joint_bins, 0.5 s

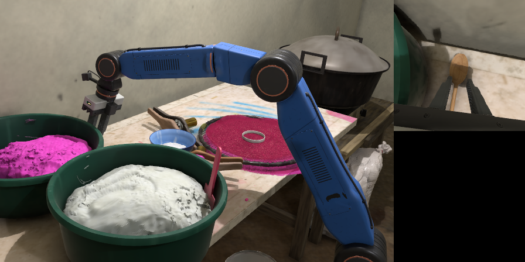R joints -17 28 73 4 63 -168, 1105 197 24, 25 14 -96, 8 -99 -12, 38. Camera 95 1012 656, 53 -74 -42, -79 -61 7

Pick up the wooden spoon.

124 115 150 127 118 133 76
